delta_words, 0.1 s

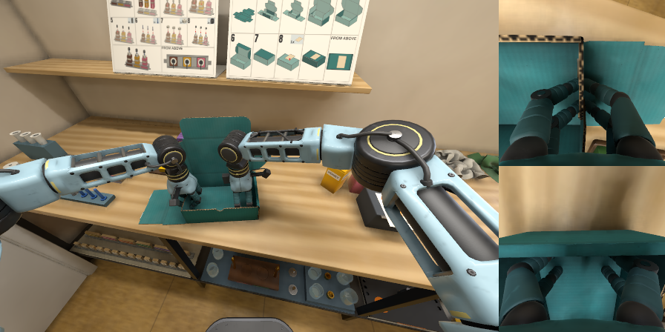R -17 474 346, 10 100 0, 5 0 -100, 60, tips 18 -39 131, 19 38 131, -19 38 131, -19 -38 131. L -204 482 335, 0 100 1, -100 0 -6, 0, tips 19 5 129, 19 -7 129, -19 -3 130, -19 8 130. Base. Head 0 43. Camera 498, 0 68 73, 100 0 0

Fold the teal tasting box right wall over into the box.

R left 1 up 54 away 4 tipleft 3 open 1t500500500i500500500m500500500r500500500 L left 2 down 14 tipaway 0t500471479i500540464m500539464r500459465 B500500500
